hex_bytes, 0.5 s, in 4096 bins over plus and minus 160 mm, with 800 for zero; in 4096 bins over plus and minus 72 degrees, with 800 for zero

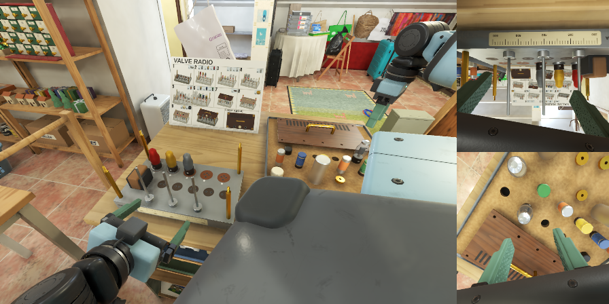R 438 290 499, -1 100 0, -74 -1 -67, 56. L -147 368 225, 21 45 87, -92 -20 33, 110. Base. Head -55 40. Camera 1323, 0 64 77, 100 0 0

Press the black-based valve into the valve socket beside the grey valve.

877774A7F8008008007E4800800800800800800000800800800800800
